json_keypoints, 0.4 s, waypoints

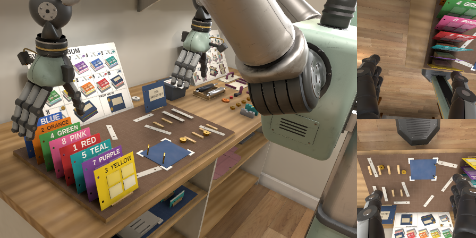R 408 -47 301, 0 0 -100, 0 100 0, 126, tips 0 -75 145, 23 74 147, 0 74 147, -23 74 147. L 494 404 269, 0 0 -100, 0 -100 0, 126, tips 0 76 145, 23 -74 147, 0 -74 147, -23 -74 147. Base. Camera -45 817 610, 44 -79 -43, -83 -54 14
{"right": {"points": [408.3, -46.4, 420.6, 408.0, -119.6, 300.7, 408.1, 26.5, 300.5], "thumb": [0.0, -75.3, 145.1], "index": [23.0, 73.6, 146.7], "middle": [0.0, 73.6, 146.7], "ring": [-23.0, 73.6, 146.7]}, "left": {"points": [494.5, 404.4, 388.6, 494.2, 331.1, 268.7, 494.2, 477.2, 268.5], "thumb": [0.0, 75.7, 144.9], "index": [23.0, -74.1, 146.5], "middle": [0.0, -74.1, 146.5], "ring": [-23.0, -74.1, 146.5]}, "base": [0.0, 0.0, 0.000]}

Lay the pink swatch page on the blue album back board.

{"right": {"points": [408.2, -46.7, 420.7, 408.0, -119.9, 300.8, 408.1, 26.2, 300.6]}, "left": {"points": [494.3, 404.0, 388.6, 494.2, 330.9, 268.7, 494.1, 477.0, 268.6]}, "base": [-7.6, -13.4, 0.218]}
